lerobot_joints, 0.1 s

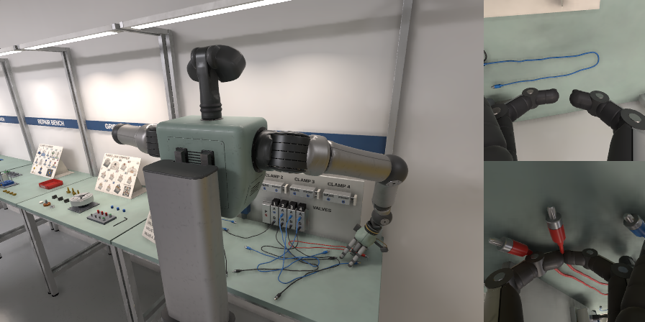R joints 71 50 -122 62 -32 30 -51, 523 -391 4, 4 40 -92, -96 26 8, 0, tips 0 -9 129, 23 97 134, 0 5 131, -23 77 145. L joints 84 79 -97 98 -74 -3 -2, 457 500 203, 6 -3 -100, 34 94 0, 11, tips 0 15 129, 23 -101 130, 0 -14 131, -23 -101 130. Torso joints 924. Base. Camera -594 -458 793, 83 47 -31, 48 -88 -5
{"right_j1.pos": 70.7, "right_j2.pos": 50.1, "right_j3.pos": -121.5, "right_j4.pos": 62.0, "right_j5.pos": -31.6, "right_j6.pos": 29.7, "right_j7.pos": -51.1, "right_grip.pos": 0, "right_thumb_x.pos": 0.0, "right_thumb_y.pos": -9.5, "right_thumb_z.pos": 129.0, "right_index_x.pos": 23.0, "right_index_y.pos": 97.2, "right_index_z.pos": 134.0, "right_middle_x.pos": 0.0, "right_middle_y.pos": 5.1, "right_middle_z.pos": 131.3, "right_ring_x.pos": -23.0, "right_ring_y.pos": 77.0, "right_ring_z.pos": 144.8, "left_j1.pos": 84.3, "left_j2.pos": 79.0, "left_j3.pos": -96.8, "left_j4.pos": 97.7, "left_j5.pos": -73.7, "left_j6.pos": -2.6, "left_j7.pos": -1.6, "left_grip.pos": 9, "left_thumb_x.pos": 0.0, "left_thumb_y.pos": 15.1, "left_thumb_z.pos": 128.8, "left_index_x.pos": 23.0, "left_index_y.pos": -101.3, "left_index_z.pos": 130.4, "left_middle_x.pos": 0.0, "left_middle_y.pos": -13.6, "left_middle_z.pos": 130.7, "left_ring_x.pos": -23.0, "left_ring_y.pos": -101.2, "left_ring_z.pos": 130.5, "t1.pos": 923.7, "forward.pos": 0.0, "left.pos": 0.0, "turn_left.pos": 0.0}

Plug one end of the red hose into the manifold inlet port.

{"right_j1.pos": 70.2, "right_j2.pos": 50.5, "right_j3.pos": -121.1, "right_j4.pos": 62.4, "right_j5.pos": -30.5, "right_j6.pos": 28.9, "right_j7.pos": -51.2, "right_grip.pos": 0, "right_thumb_x.pos": 0.0, "right_thumb_y.pos": 3.1, "right_thumb_z.pos": 120.2, "right_index_x.pos": 23.0, "right_index_y.pos": 88.8, "right_index_z.pos": 139.6, "right_middle_x.pos": 0.0, "right_middle_y.pos": -15.3, "right_middle_z.pos": 115.6, "right_ring_x.pos": -23.0, "right_ring_y.pos": 77.1, "right_ring_z.pos": 144.7, "left_j1.pos": 84.3, "left_j2.pos": 78.9, "left_j3.pos": -96.8, "left_j4.pos": 97.7, "left_j5.pos": -73.8, "left_j6.pos": -2.6, "left_j7.pos": -1.5, "left_grip.pos": 9, "left_thumb_x.pos": 0.0, "left_thumb_y.pos": 15.6, "left_thumb_z.pos": 129.0, "left_index_x.pos": 23.0, "left_index_y.pos": -102.8, "left_index_z.pos": 129.4, "left_middle_x.pos": 0.0, "left_middle_y.pos": -14.1, "left_middle_z.pos": 130.8, "left_ring_x.pos": -23.0, "left_ring_y.pos": -103.1, "left_ring_z.pos": 129.4, "t1.pos": 923.5, "forward.pos": 0.0, "left.pos": 0.0, "turn_left.pos": 0.0}
